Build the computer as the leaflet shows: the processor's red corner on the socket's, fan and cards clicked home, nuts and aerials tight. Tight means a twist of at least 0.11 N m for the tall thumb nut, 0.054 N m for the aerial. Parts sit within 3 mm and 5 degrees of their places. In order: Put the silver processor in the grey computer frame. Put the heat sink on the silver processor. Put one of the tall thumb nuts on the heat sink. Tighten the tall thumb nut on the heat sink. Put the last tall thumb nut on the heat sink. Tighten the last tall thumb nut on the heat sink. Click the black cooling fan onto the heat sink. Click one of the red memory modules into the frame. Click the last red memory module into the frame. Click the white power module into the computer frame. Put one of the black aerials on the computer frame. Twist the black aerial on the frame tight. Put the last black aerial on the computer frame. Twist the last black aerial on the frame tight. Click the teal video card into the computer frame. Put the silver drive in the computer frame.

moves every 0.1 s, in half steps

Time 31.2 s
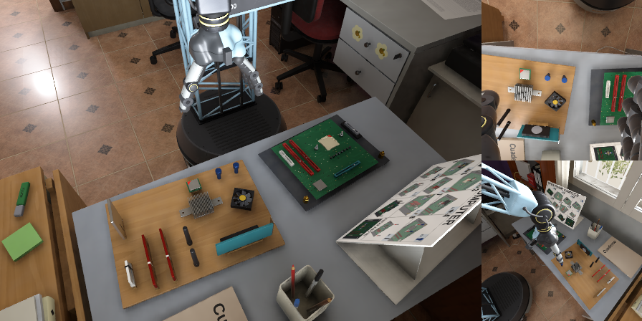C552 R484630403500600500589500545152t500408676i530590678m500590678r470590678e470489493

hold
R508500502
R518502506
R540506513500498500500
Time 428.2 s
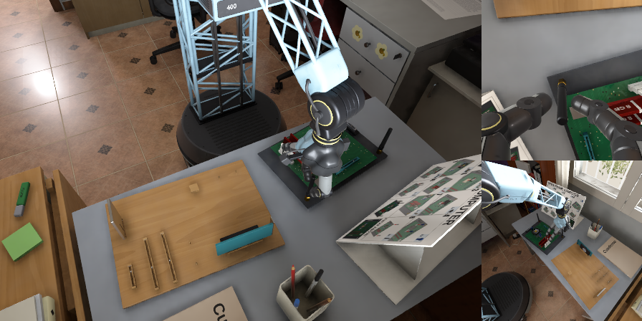C552 R543677368500600500475500597022t500476676i530624657m500521678r470625657e490535442

Rt500504500m500495500
Rt500504500m500495500
Rt500504500m500495500
Rt500504500m500495500
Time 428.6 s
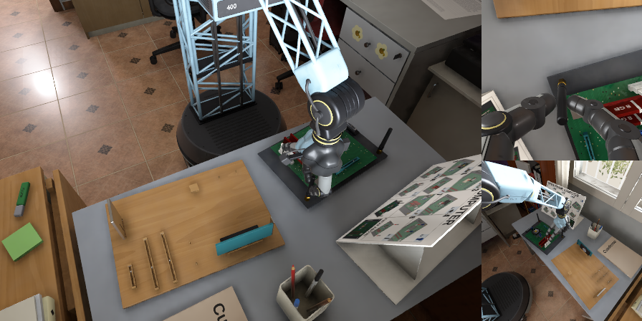C552 R543677368500600500475500597011t500481676i530624657m500516678r470625657e490535442

Rt500504500m500499500
Rt500499500m500498499
Rt500502499i500499501m500493497r500498502
Rt500505497i500494505m500488495r500494505
Rt500508497i500493506m500485494r500493506
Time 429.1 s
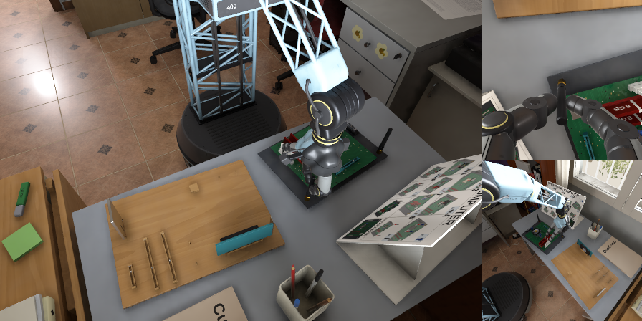C552 R542677368500600500475500597008t500483675i530623659m500514678r470622659e490535442

Ri500492506r500492506
Ri500492506m500487495r500492506
Ri500492506r500492506
Ri500492505r500492505
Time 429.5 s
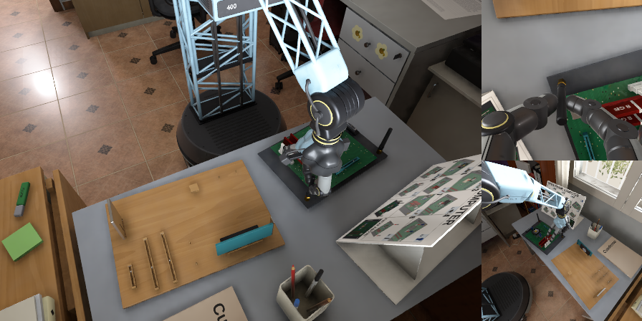C552 R543677368500600500475500597007t500484675i530614665m500514678r470614665e490535442

Ri500492505r500492505
Ri500492505r500492505
Ri500492505r500492505
Ri500492504r500492504
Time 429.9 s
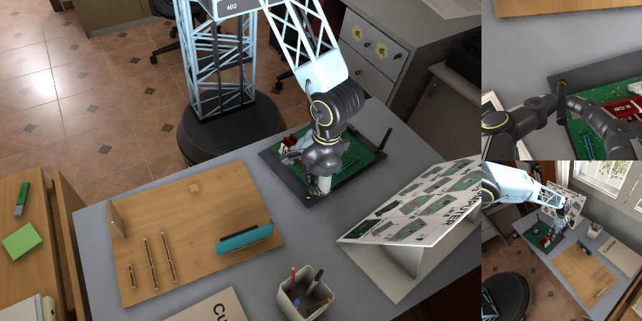C552 R543677368500600500475500597007t500484675i530603673m500514678r470603672e490535442

hold
R500498500500506500500i500495502r500495502
R500498500500526500500
R500500500500550500500
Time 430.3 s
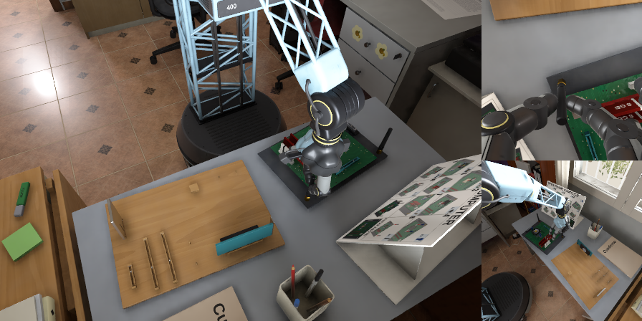C552 R543677368500600500482500598007t500484675i530596676m500514678r470596675e491535442

R500498500500578500500e538484513
R500498500500596500500
R500498500500602500500
R500498500500604500500
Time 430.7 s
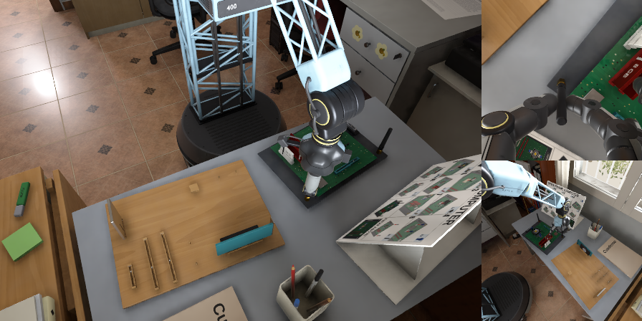C552 R543677368500600500543500590007t500483675i530596676m500514678r470596676e499532444

R500498500500604500500
R502498500500604502500
R500498500500602502500
R500500500500602500500
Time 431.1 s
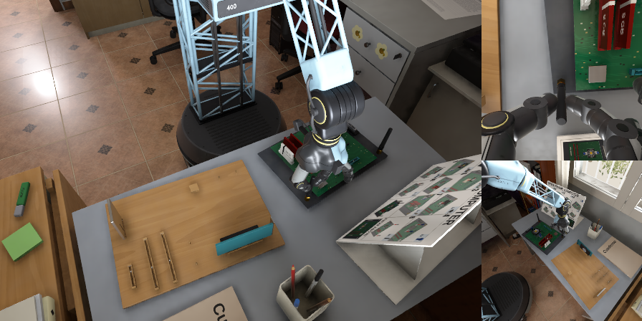C552 R543677368500600501589500546007t500483675i530596676m500514678r470596676e509530447

R498500500500604500500
R500500500500604500500
R500500500500602502500
R500500500500602502500e556500517
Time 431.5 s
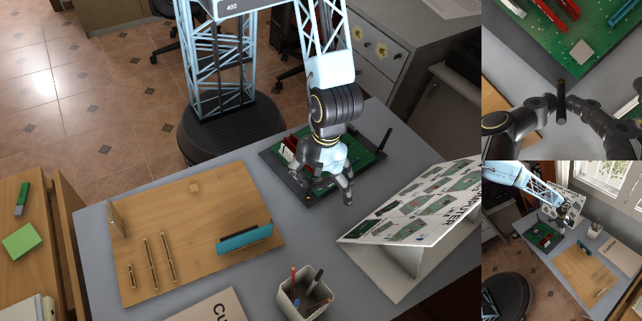C552 R543677368501600500597500474006t500483675i530596676m500513678r470596676e518529450

R500500500500604502500
R500498500500604500500
R500500502500602500500
R500500502500602500500
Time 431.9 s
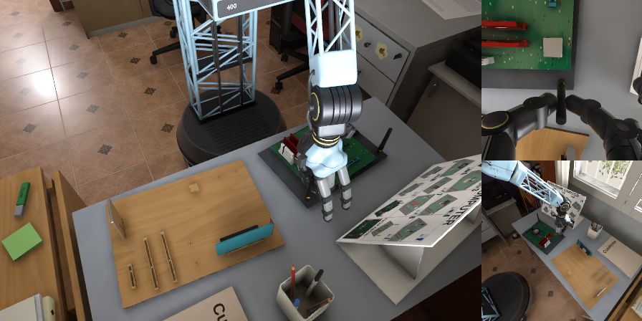C552 R543677368500600500554500416007t500483675i530596676m500513678r470596676e528530453

R500500502500604502500
R500500500500604500500
R500500500500602500500
R500500500500602500500e552518517
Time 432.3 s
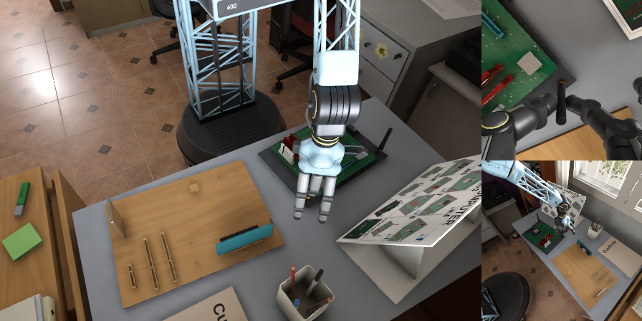C552 R542677368501600500475500403007t500483675i530596676m500513678r470596676e537532456

R500500500500604502500
R500500500500602502500
R500500500500600500500
R500500500500598500500
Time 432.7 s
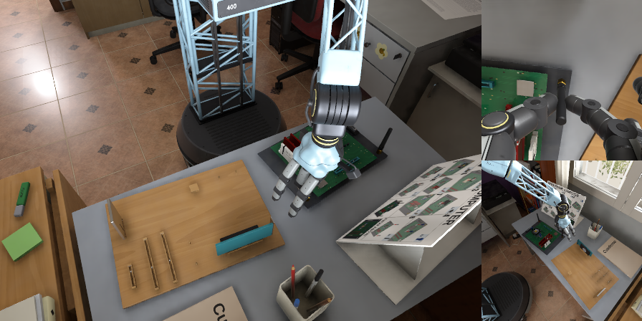C552 R542677368500600500417500445006t500483675i530596676m500513678r470596676e547536459

R500500500500598500500
R502500500500598500500
R500500500500600500500
R500500500500598502500
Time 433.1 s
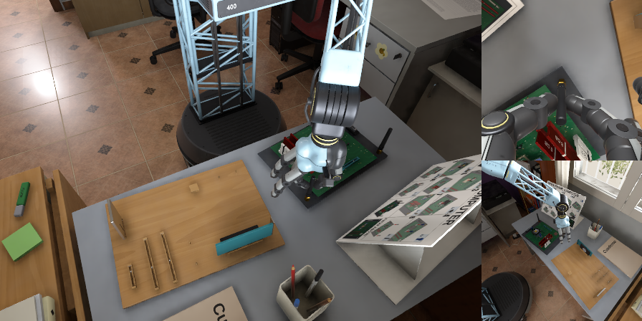C552 R542677368500600500401500512007t500483675i530596676m500513678r470596676e555540461

R500500500500596502500e542528515
R500500500500594500500
R500500500500594500500
R500500500500594500500
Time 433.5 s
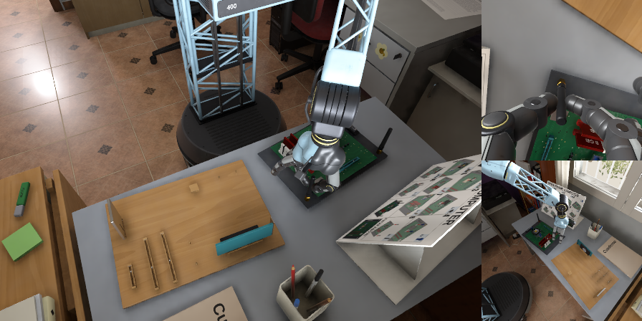C552 R542677368500600500431500572006t500483675i530596676m500513678r470596676e562545464

R502500500500584500500e532528513
R500500500500568500500
R500500500500542500500
R500500500500518500500
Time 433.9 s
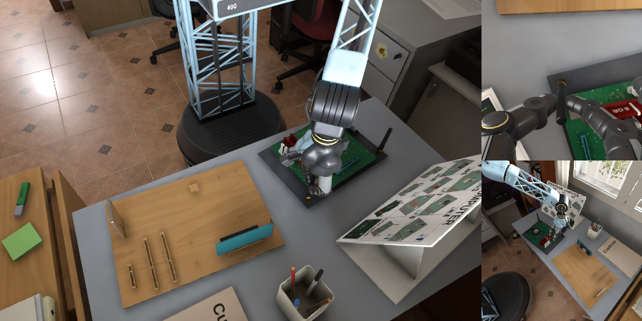C552 R543677368500600500473500596007t500483675i530596676m500513678r470596676e567550465

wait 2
Rt500505498m500491497
Rt500502499m500497499
Rt500499500m500501500
hold
Rt500499500m500501500
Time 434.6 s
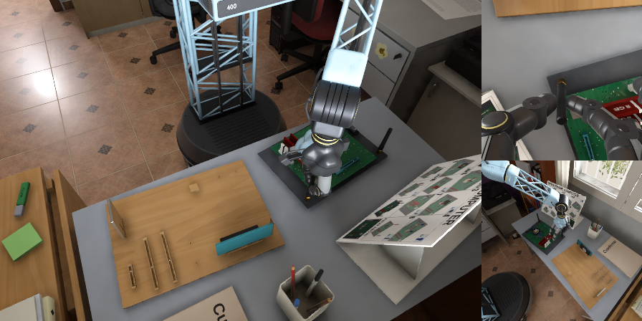C552 R543677368500600500474500597010t500482676i530596676m500516678r470596676e567550465

Rt500499500
Rt500496500m500503500
Rt500493500i500511494m500508499r500511494
Rt500493500i500519489r500517491
Rt500496500i500520488m500505500r500517490
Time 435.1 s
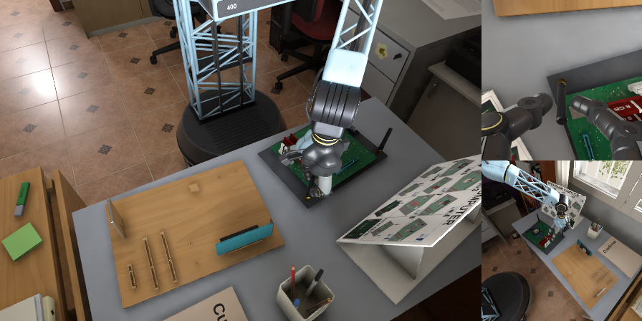C552 R543677368500600500474500597023t500476676i530609668m500522678r470608669e567550465

Rt500498500i500517488r500515489
Ri500511492r500513490
R500500500500496500500i500507494
R500498500500476500500r500505496
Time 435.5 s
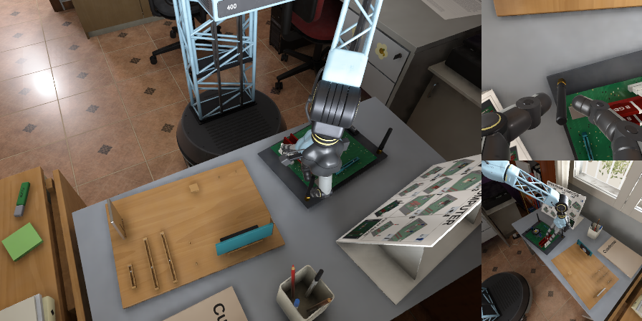C552 R543677368500600500473500596025t500475676i530624658m500523678r470622659e567550465

R500498500500452500500i500501499r500502498
R500498500500428500500i500503497
R500500500500414500500i500503497
R500500500500406500500i500505496
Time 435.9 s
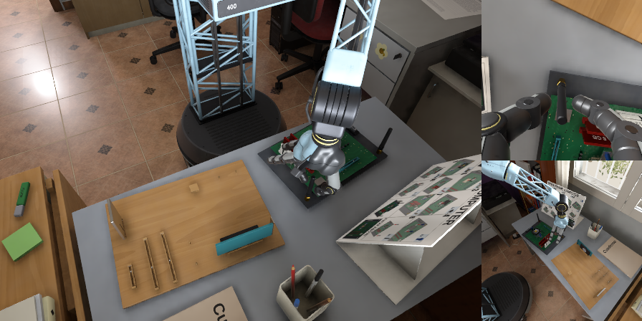C552 R542677368500600500427500569025t500475676i530620661m500523678r470624657e563546464

R500500500498404500500e472474491
R502498502500404500500
R502500502500404500500i500503497
R500498500500404500500
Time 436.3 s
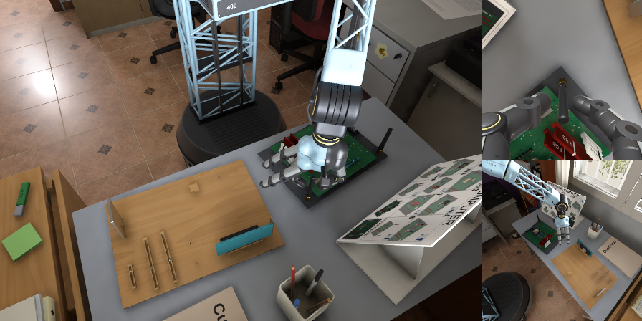C552 R543677368500600500400500507025t500475676i530623659m500523678r470624657e556541462

R498498498500404500500
R500498500500402500500i500503497
R500500500500400500500e462482487
R498500500500400500500
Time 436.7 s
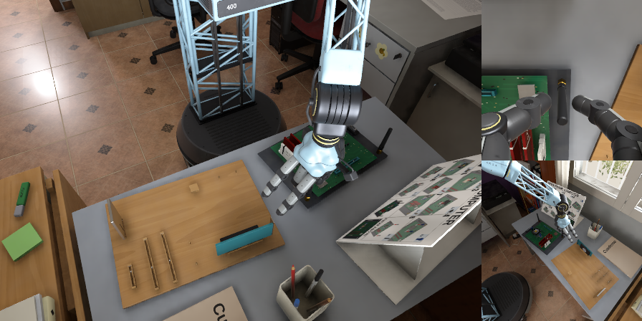C552 R543677368500600500420499440025t500475676i530622659m500523678r470624657e548536459

R500498500500400498500
R500500500502398498500
R498500500502396500500
R500500500500396500500
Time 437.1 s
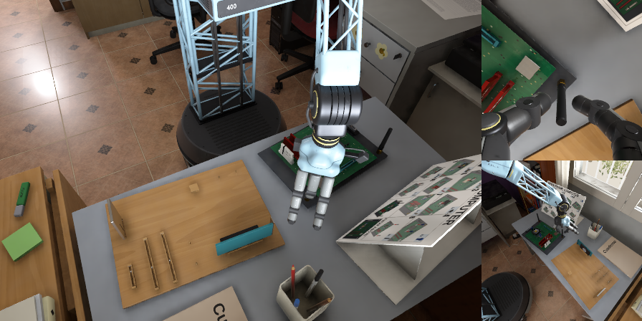C552 R543677368500600500481500402025t500475676i530622659m500523678r470624657e538533456

R500500502500396500500
R498500502500396500500
R500500500500396500500e458492487
R500498500500396500500
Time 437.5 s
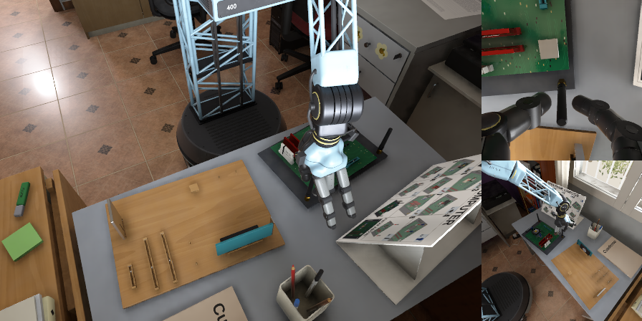C552 R543677368500600500544500410025t500475676i530622659m500523678r470624657e529530453

R500498500500396500500
R498500500500396500500
R498500500502396500500
R500500500502396500500
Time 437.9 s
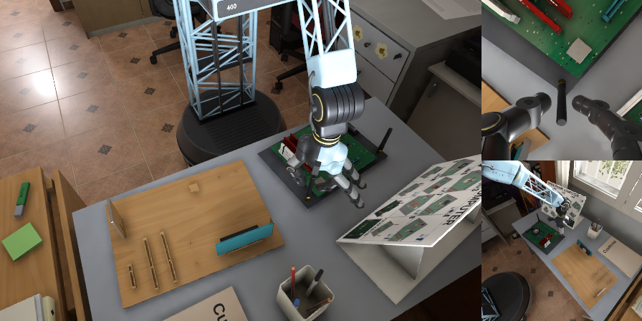C552 R543677368499600500596501473025t500475676i530622659m500523678r470624657e519529450

R500500500500396498500
R498500500500396498500
R498500500500396500500e456504487
R500500500500396500500
